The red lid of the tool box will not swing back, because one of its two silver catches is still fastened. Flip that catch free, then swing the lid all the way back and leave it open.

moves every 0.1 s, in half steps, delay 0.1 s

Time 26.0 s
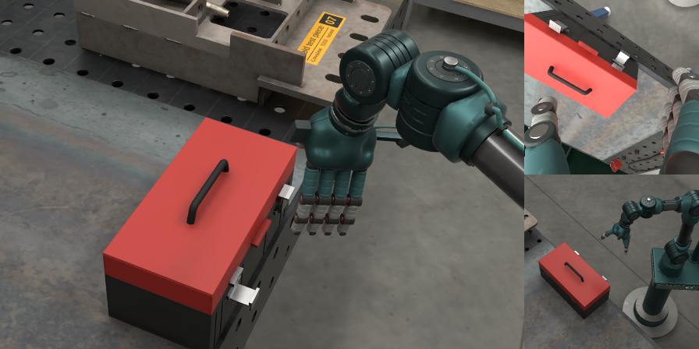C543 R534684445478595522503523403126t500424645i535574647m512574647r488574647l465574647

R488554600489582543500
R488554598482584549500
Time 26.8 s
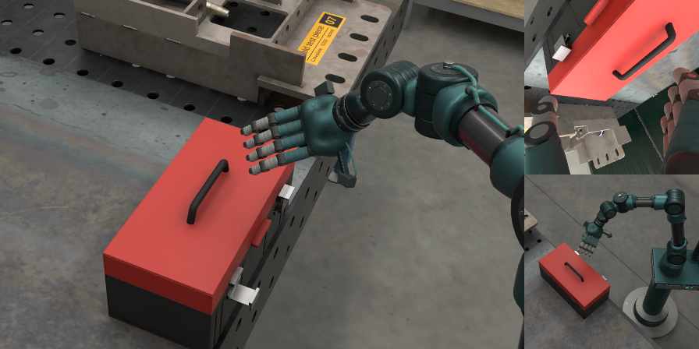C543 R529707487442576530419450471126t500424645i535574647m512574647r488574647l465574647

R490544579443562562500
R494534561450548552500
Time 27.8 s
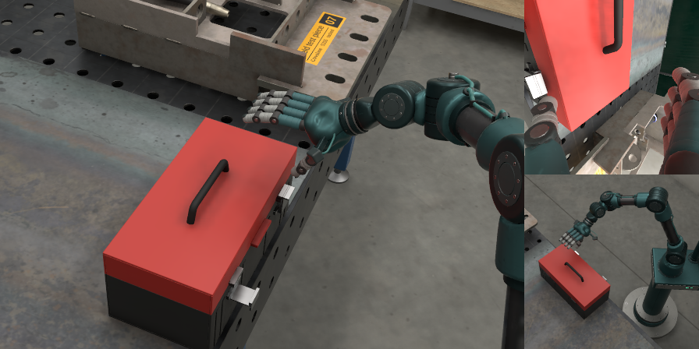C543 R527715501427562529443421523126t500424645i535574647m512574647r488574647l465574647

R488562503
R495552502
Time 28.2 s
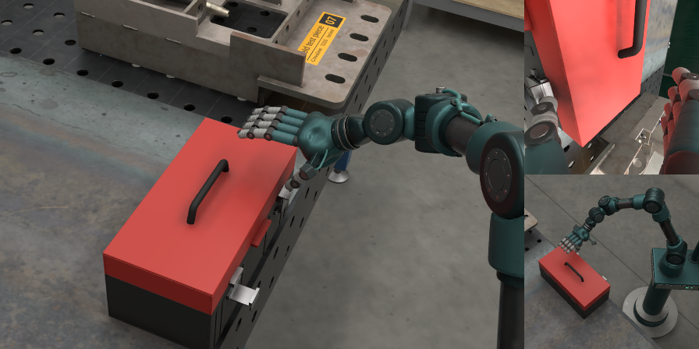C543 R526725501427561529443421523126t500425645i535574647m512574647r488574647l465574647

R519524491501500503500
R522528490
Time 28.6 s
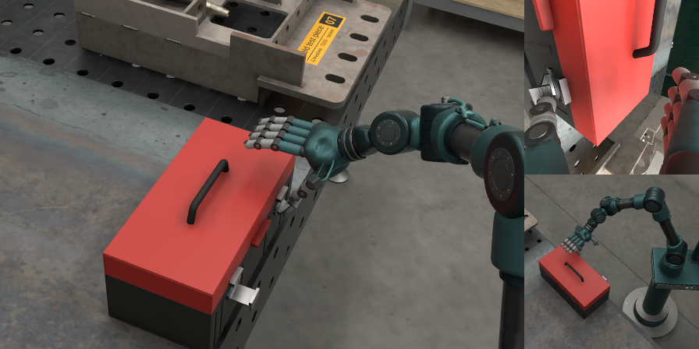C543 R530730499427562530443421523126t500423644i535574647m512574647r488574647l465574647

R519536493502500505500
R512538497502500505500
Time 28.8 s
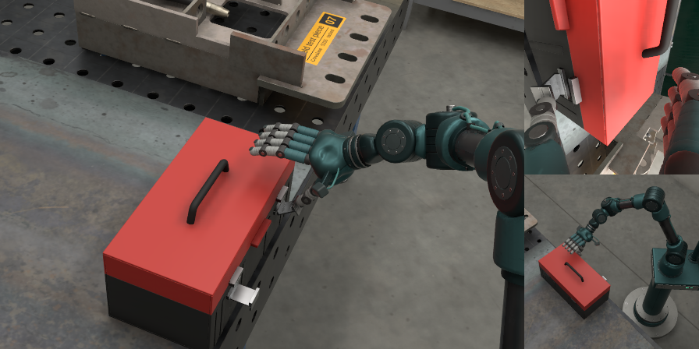C543 R533733499426560530444420522126t500422644i535574647m512574647r488574647l465574647

R505538498502500505500t500502501
R501534498
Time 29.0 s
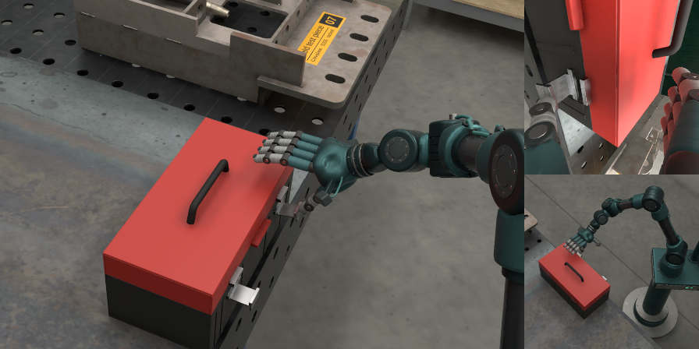C543 R534737498425559530445419522126t500422643i535574647m512574647r488574647l465574647

R500522500501500503500t500503502
Rt500504502
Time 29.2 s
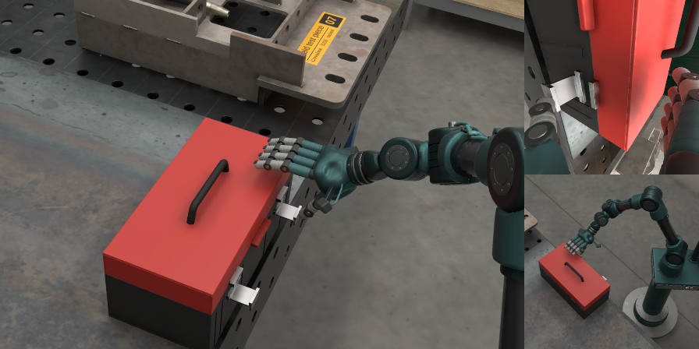C543 R534740498425559531446419522126t500422643i535574647m512574647r488574647l465574647

R499502502501500503500
Rt500505502
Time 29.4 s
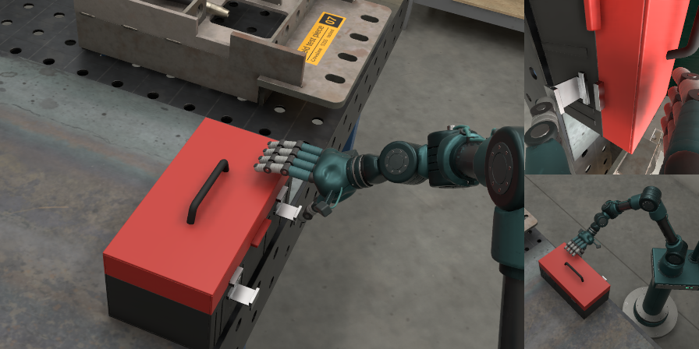C543 R534741498425558531446419522126t500422644i535574647m512574647r488574647l465574647

hold
R502498495t500503501i500497500m500497500r500497500l500497500
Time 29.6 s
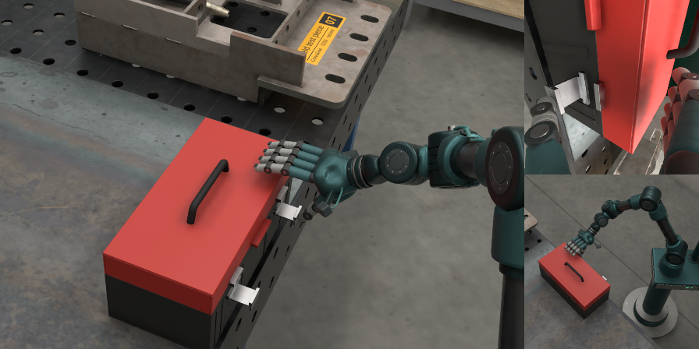C543 R534741498425558531446419522126t500422644i535574647m512574647r488574647l465574647

R516492479501500503500t500502501i500494500m500494500r500494500l500494500
R517488457502500505500i500491500m500491500r500491500l500491500
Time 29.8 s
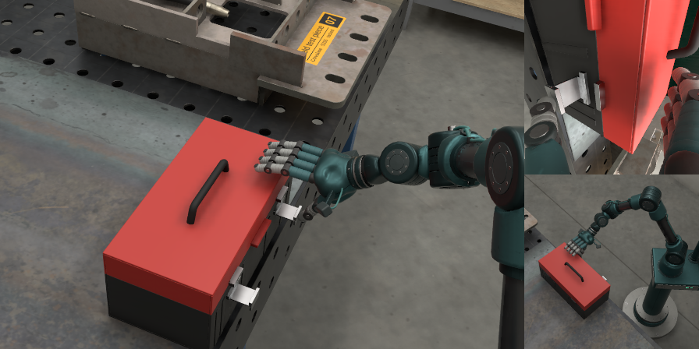C543 R534741497424558531446418521126t500423644i535572647m512572647r488572647l465572647

R498488436i500490500m500490500r500490500l500490500
R469490422t500508502i500500501m500500501r500500501l500500501
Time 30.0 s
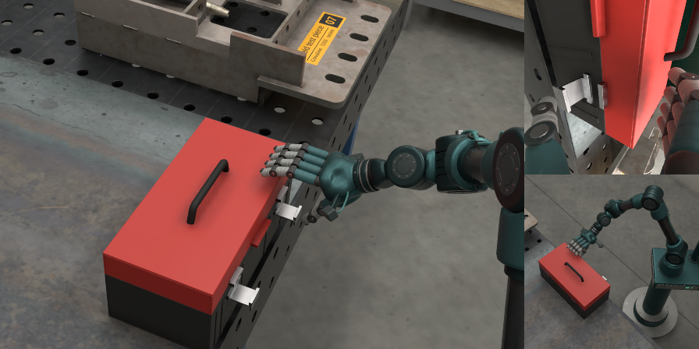C543 R536739492423556531448417521124t500424645i535566647m512566647r488566647l465566647

R444496420t500501500i500501500m500501500r500501500l500501500
R433500435t500503499i500498499m500498499r500498499l500498499
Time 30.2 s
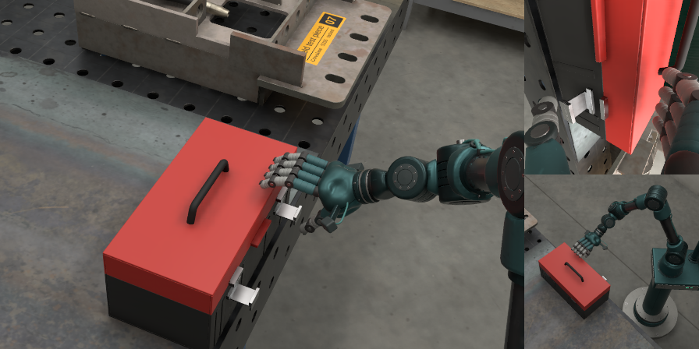C543 R532738484423556531448417521120t500427646i535565647m512565647r488565647l465565647

R429502453t500504499i500498499m500498499r500498499l500498499
R438500472t500508499i500497499m500497499r500497499l500497499
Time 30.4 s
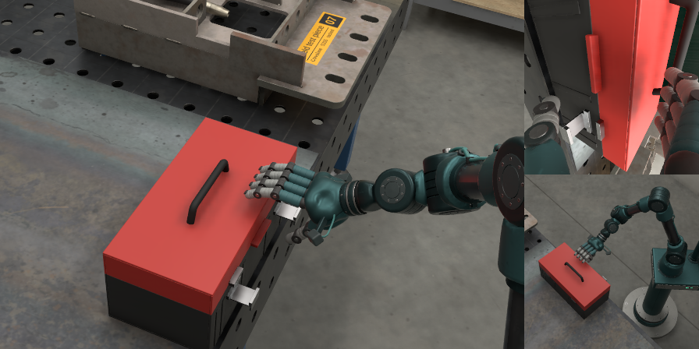C543 R525739478423556531448417521117t500428645i535563647m512563647r488563647l465563647

R456500486t500509500i500499500m500499500r500499500l500499500
R474498495t500515503i500492501m500492501r500492501l500492501
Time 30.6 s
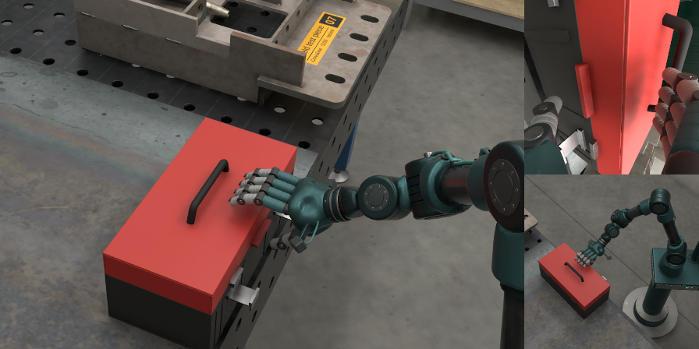C543 R519739475423556531448417521111t500432645i535562647m512562647r488562647l465562647

R487498499t500499499i500499500m500499500r500499500l500499500
Rt500500499
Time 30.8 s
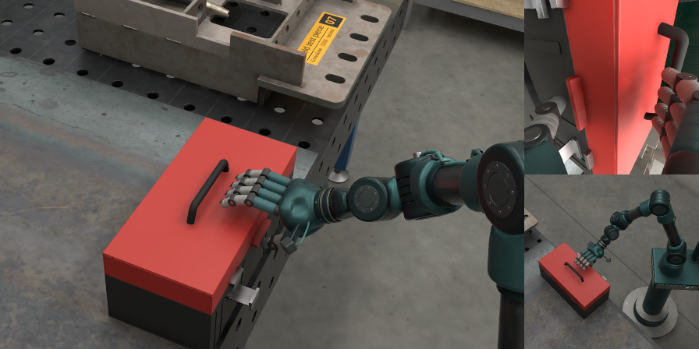C543 R516739475423556531448417521102t500438646i535559647m512559647r488559647l465559647

Rt500505500i500499500m500499500r500499500l500499500
Rt500500499i500502500m500502500r500502500l500502500
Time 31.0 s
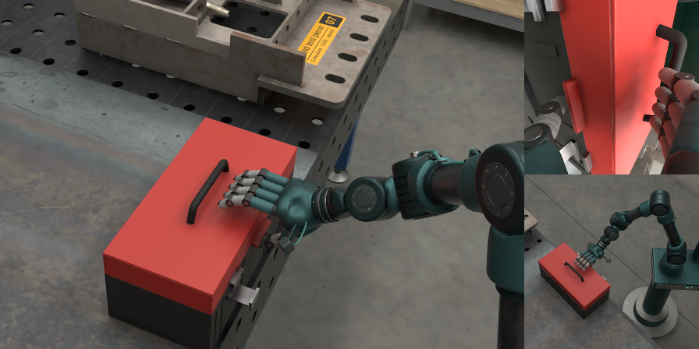C543 R516738475423556531448417521105t500437645i535560647m512560647r488560647l465560647

Ri500499500m500499500r500499500l500499500
R500498500t500501499i500496500m500496500r500496500l500496500
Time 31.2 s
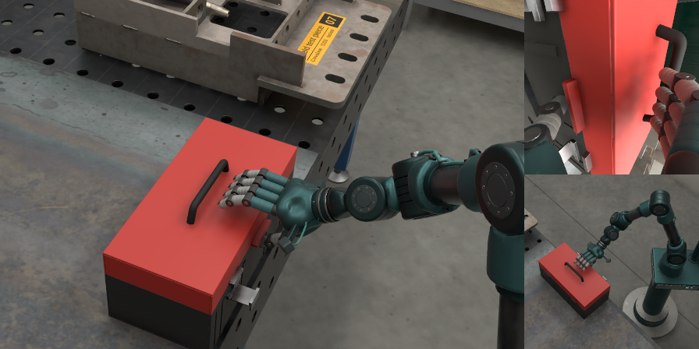C543 R516738475423556531448417521103t500438645i535560647m512560647r488560647l465560647

R502492501t500505499i500492500m500492500r500492500l500492500
R502482501500498500500t500509500i500490500m500490500r500490500l500490500
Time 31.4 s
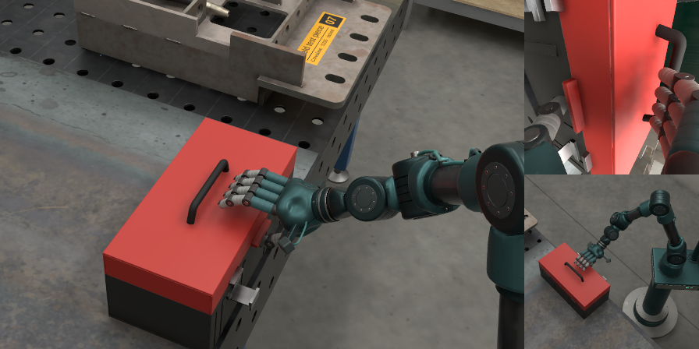C543 R516738475423556531448417521098t500439645i535556647m512556647r488556647l465556647

R503472499t500511500i500489500m500489500r500489500l500489500
R500458500t500498500i500489500m500489500r500489500l500489500
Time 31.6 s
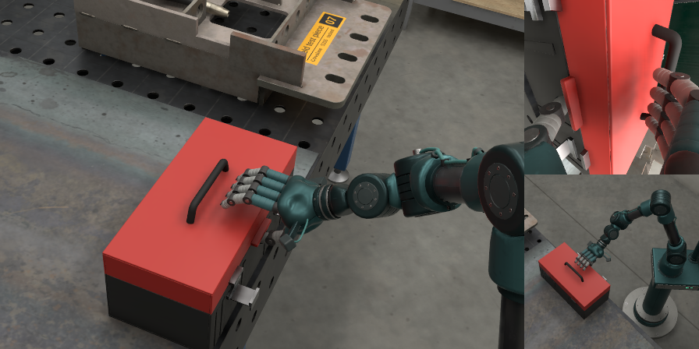C543 R517735475423556530448417520089t500442645i535549647m512549647r488549647l465549647

R497444503i500489500m500489500r500489500l500489500
R489432504499500497500i500489500m500489500r500489500l500489500
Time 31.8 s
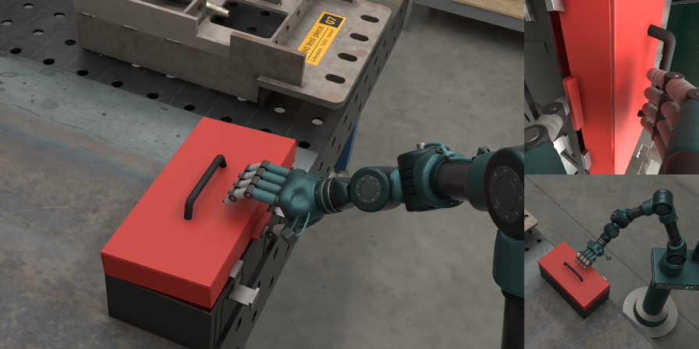C543 R516730475423556530448417520085t500440645i535543647m512543647r488543647l465543647

R481426507t500509501i500501500m500501500r500501500l500501500
R468426512497500492500t500522501i500499500m500499500r500499500l500499500
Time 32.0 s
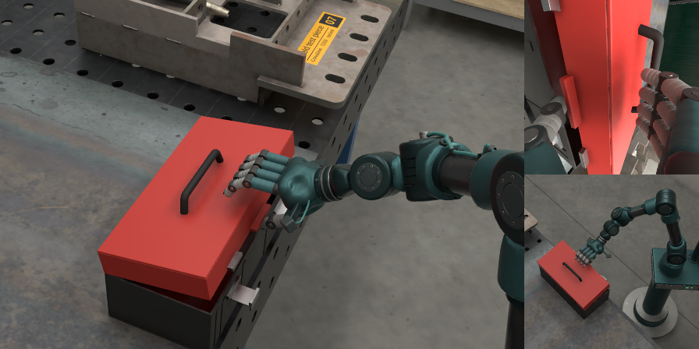C543 R515722476423557530447418521082t500438644i535538647m512538647r488538647l465538647

R455432517495500487500t500535498i500496499m500496499r500496499l500496499
R442442522494500484500t500537497i500491499m500491499r500491499l500491499
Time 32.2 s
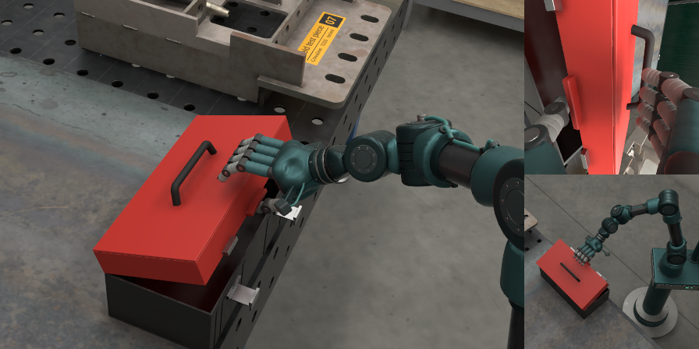C543 R511715477426561529443421522070t500450645i535539647m512539647r488539647l465539647

R433452527494500484500t500531495i500488498m500488498r500488498l500488498
R425460530494500484500t500529492i500483498m500483498r500483498l500483498
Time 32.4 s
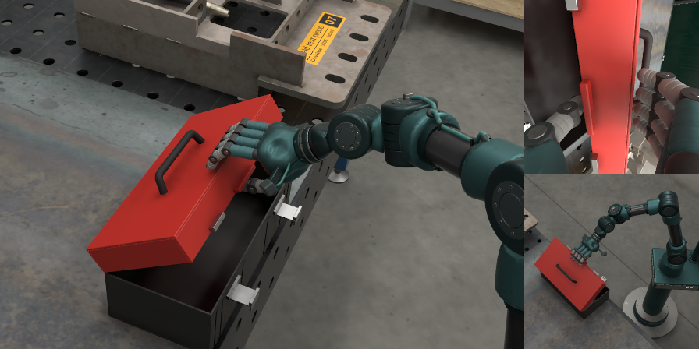C543 R504710480430566528439425524049t500466644i535534646m512534646r488534646l465534646

R421466530494500484500t500497500i500500501m500500501r500501501l500501501
R415474532494500484500t500495501i500502501m500502501
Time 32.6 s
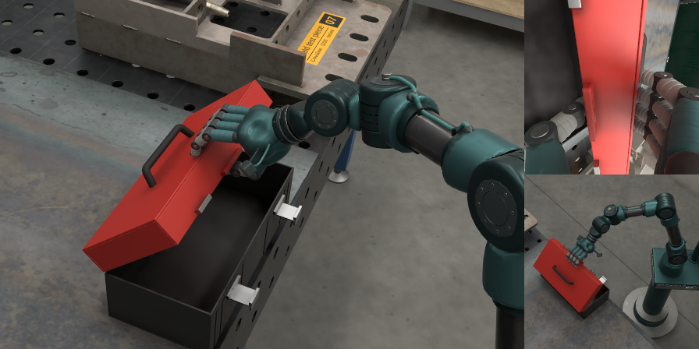C543 R496706483433570526435428525045t500468644i535532646m512531646r488531646l465531646

R412484535494500484500t500493501i500504501m500504501r500504501l500505501
R414486534496502485500t500494501i500502500l500502500
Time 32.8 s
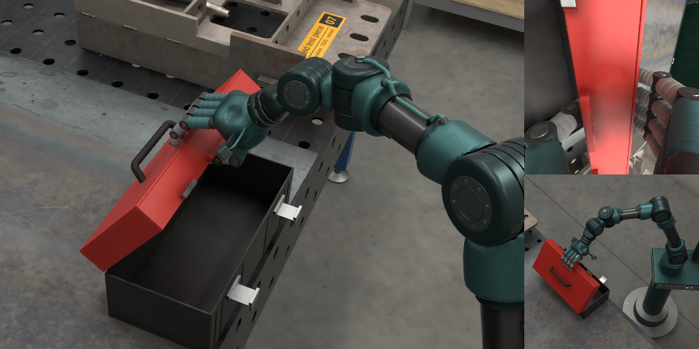C543 R488704486437574524431433527051t500464644i535534647m512534647r488534647l465534647

R414494534495502487500m500501500r500501500
R421500530497500492500
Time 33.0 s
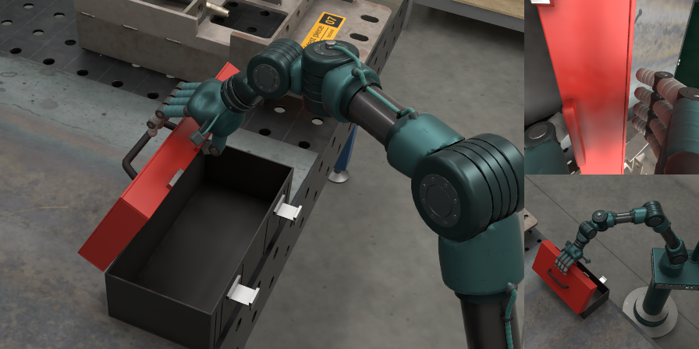C543 R479703490442578523428437529054t500462645i535534647m512535647r488535647l465535647

R422508531t500499500
R430512528500500500500t500501500
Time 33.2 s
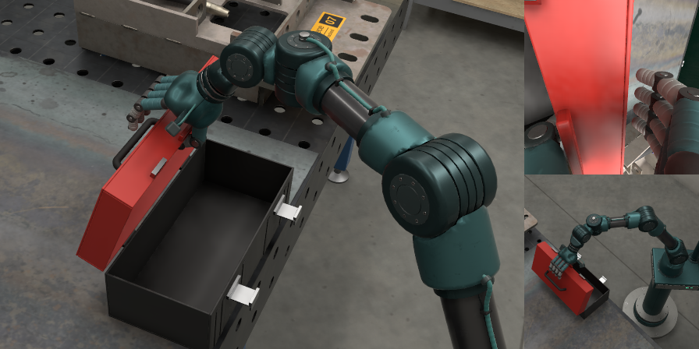C543 R471704493443579523427438529055t500461645i535534647m512535647r488535647l465534647

R435518528t500502500
R442518522
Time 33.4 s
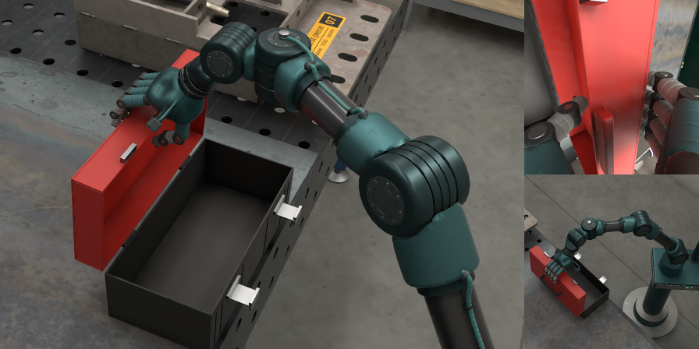C543 R464706496443579522426439529055t500462645i535535647m512535647r488535647l465535647

R450520519
R459520517
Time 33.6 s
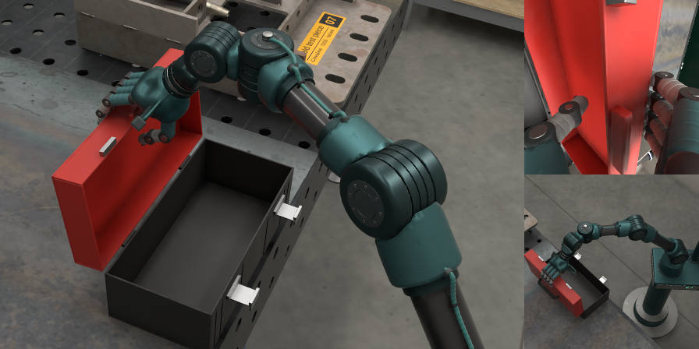C543 R459708498443579522427439529054t500462645i535535647m512535647r488535647l465535647

R467518514i500499500
R474514510r500499500
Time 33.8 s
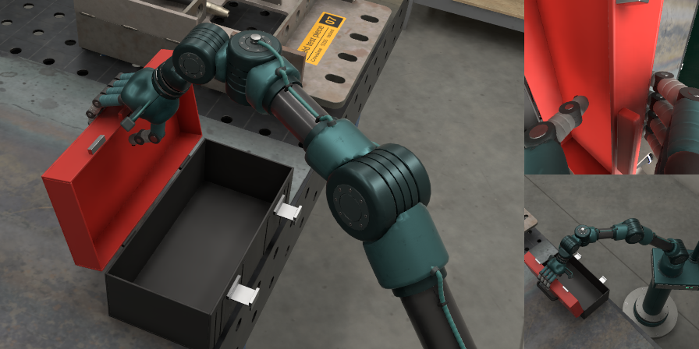C543 R455710499443579523427439529054t500463645i535535647m512535647r488535647l465535647

R479512508
hold
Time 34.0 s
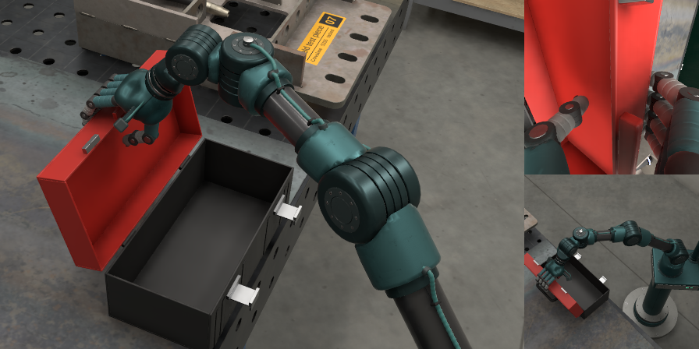C543 R453711500443579523427439529054t500463645i535534647m512535647r488535647l465535647

R497502503
hold
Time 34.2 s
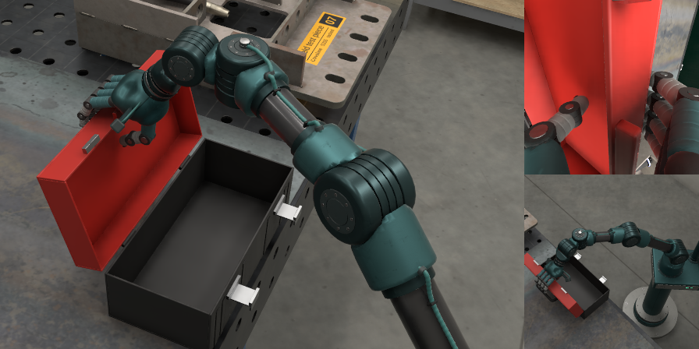C543 R452711500443579523427438529054t500463645i535534647m512535647r488534647l465535647

hold
hold
R497482501t500498500i500503500m500502500r500503500l500503500
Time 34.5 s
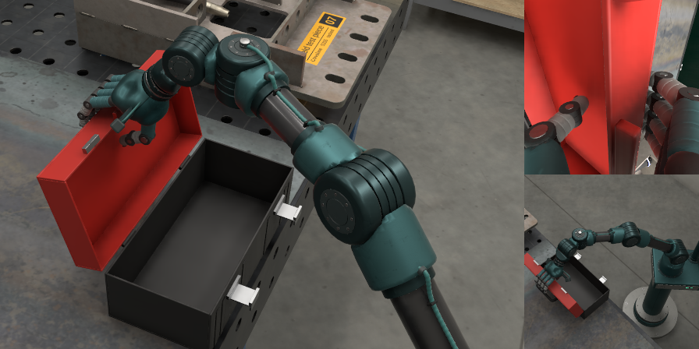C543 R452711500443579523427438529054t500463645i535534647m512535647r488534647l465535647

R497464501t500494500i500506500m500506500r500506500l500506500
R511452496t500491500i500510500m500509500r500510500l500509500
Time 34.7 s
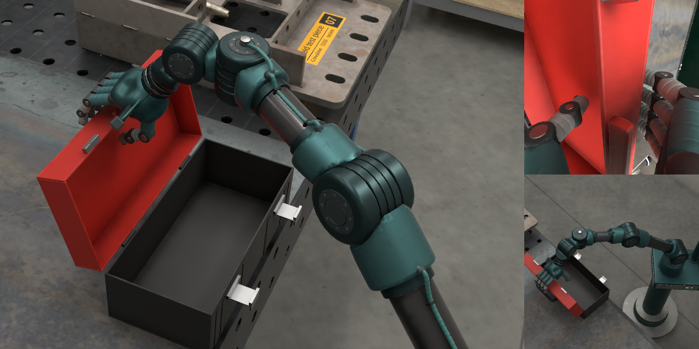C543 R452708500443579523427438529057t500462645i535537647m512537647r488537647l465537647

R529448489t500488500i500511500m500511500r500511500l500511500
R546454481501500503500t500487500i500512500m500512500r500512500l500512500
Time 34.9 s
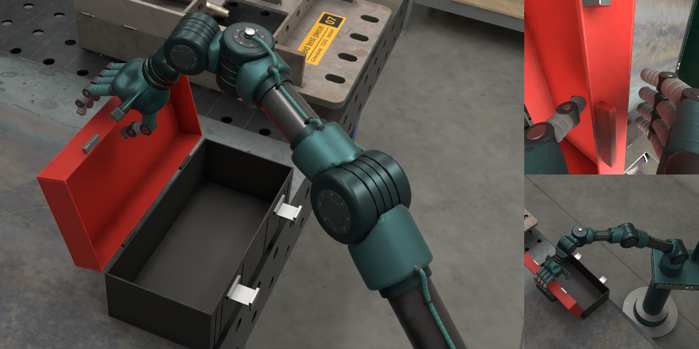C543 R454702500443579523427438529068t500457645i535543647m512543647r488543647l465543647

R554470478t500487500i500512500m500512500r500512500l500512500
R559478476502500505500t500486500i500512500m500512500r500512500l500512500
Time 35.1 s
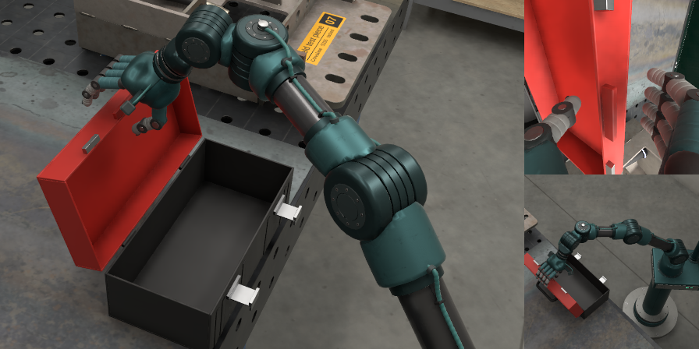C543 R460699497442578523428437529082t500450645i535550647m512550647r488550647l465550647

R568482476504500506500t500486499i500512499m500512499r500512499l500512499
R586478466505500509500t500486499i500511499m500511499r500511499l500511499
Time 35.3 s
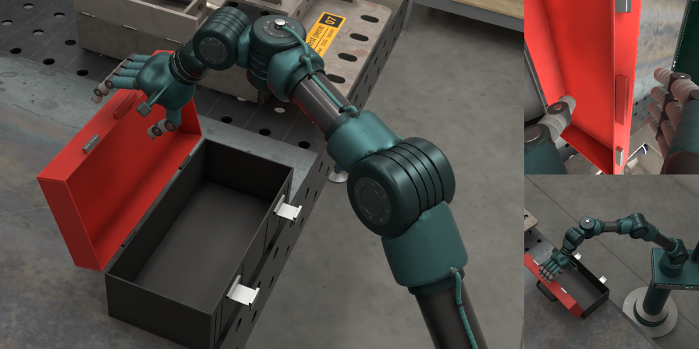C543 R466697495440576524429435528096t500443645i535557647m512557647r488557647l465557647

R600480460504500511500t500487500i500511500m500511500r500511500l500511500
R607484458503500512500t500488500i500511500r500511500l500510500
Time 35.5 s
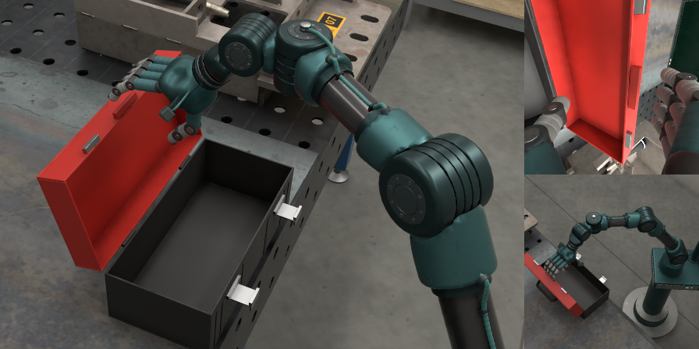C543 R476695491437573526432432527110t500436645i535564646m512564647r488565647l465564646

R602488459503500512500t500488500i500505501m500506501r500506501l500509501
R588492465504500511500i500506500m500506500r500505500l500506500
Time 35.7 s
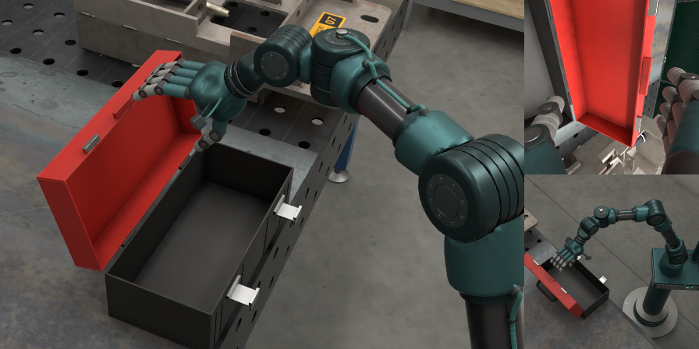C543 R487693486433569527436428526123t500429645i535571647m512569647r488571647l465571647

R564496476504500506500t500495499r500503500
R532500488
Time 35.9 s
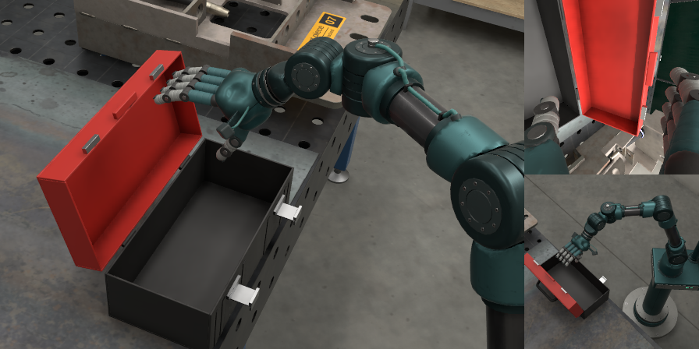C543 R494693484431567528438426525126t500425645i535574647m512573647r488573647l465574647

Rm500501500
R498500499498500499500
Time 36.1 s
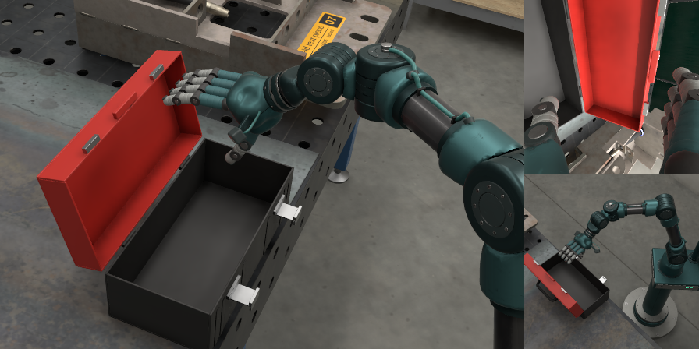C543 R495693483431567528438426524126t500425645i535575647m512574647r488574647l465574647

hold
R500500500
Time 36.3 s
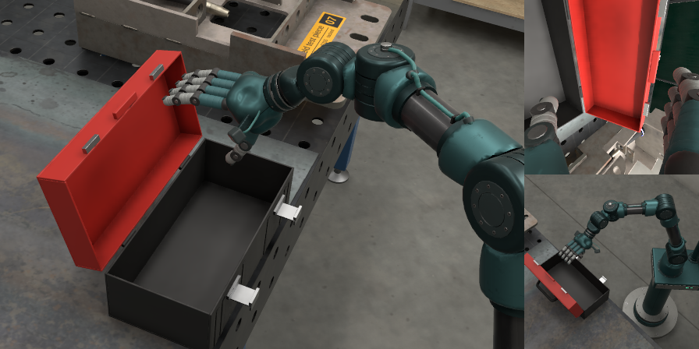C543 R495693483431567528438426525126t500425644i535575647m512574647r488574647l465574647

Rt500499500
hold
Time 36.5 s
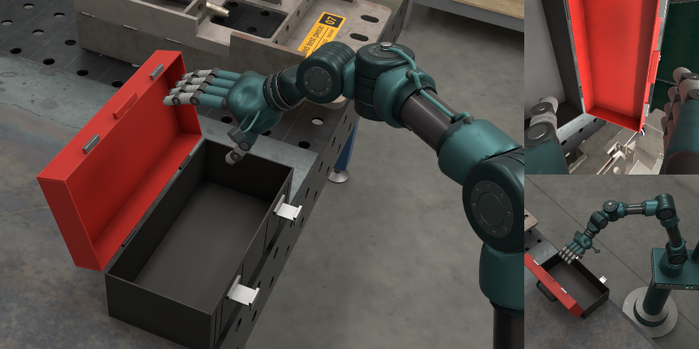C543 R495693483431567528438426525126t500424644i535575647m512574647r488574647l465574647

hold
hold
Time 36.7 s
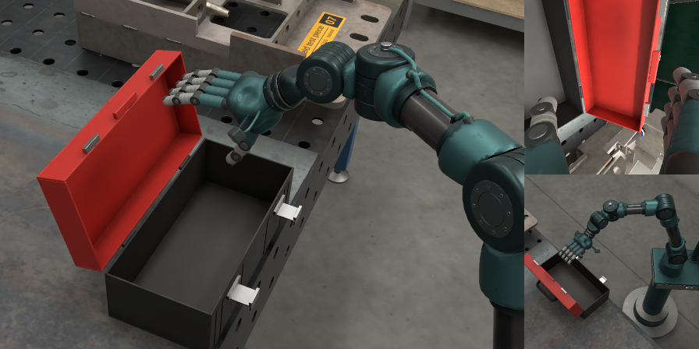C543 R495693483431567528438426525126t500424644i535575647m512574647r488574647l465574647

hold
hold
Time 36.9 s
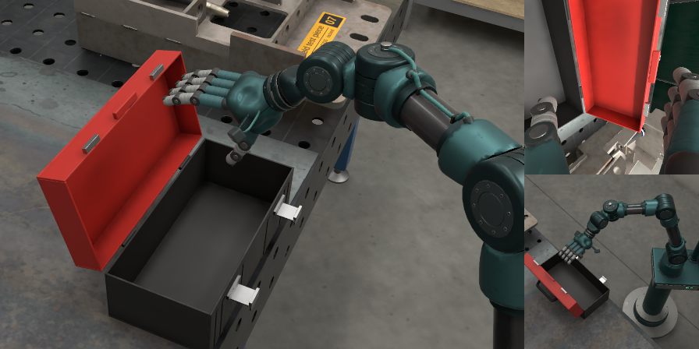C543 R495693483431567528438426525126t500424644i535575647m512574647r488574647l465574647

done
